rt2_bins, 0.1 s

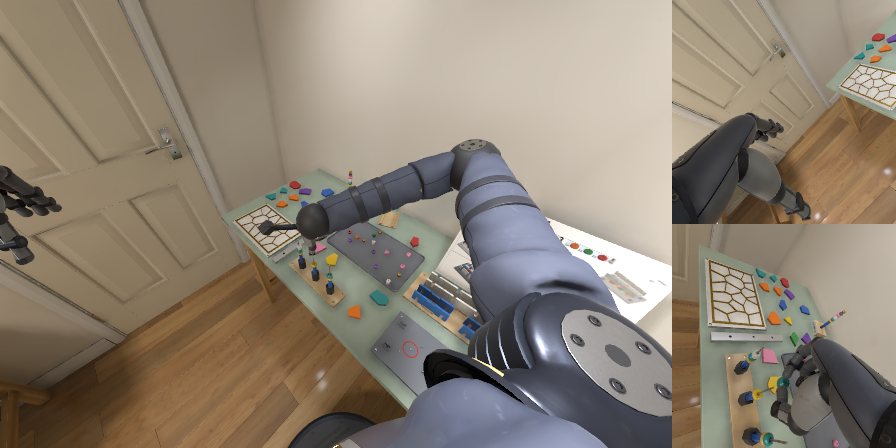R 523 -202 174, 0 0 -100, 90 -43 0, 5, tips 18 33 106, 18 60 108, 6 44 65, -10 42 57, -22 41 52. L 549 217 439, 0 0 -100, -100 0 0, 96, tips 15 12 123, 21 -106 124, 4 -106 125, -13 -107 122, -28 -104 102. Base. Head -31 44. Camera 121 -42 670, 62 -37 -69, -51 -86 0

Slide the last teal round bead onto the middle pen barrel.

0 128 128 124 128 128 128 255 127 127 129 128 127 127 128 128 128 128 128 128 128 128 128 128 128 128 128 128 128 0 128 128 128 128 128 128 128 128 128 128 128 128 128 128 128 128 128 128 128 128
